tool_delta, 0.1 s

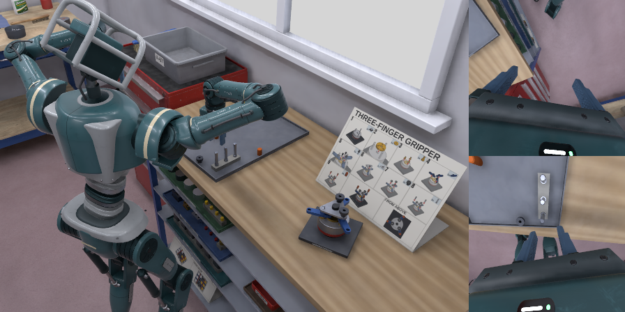R -71 872 1271, 0 100 -1, 82 0 -58, 40. L -494 750 1478, 0 100 0, -100 0 4, 110. Base. Camera 1023, -1 60 80, 100 1 0

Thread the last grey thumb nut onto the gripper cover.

R501472503500500482500 L500500500 B500500500
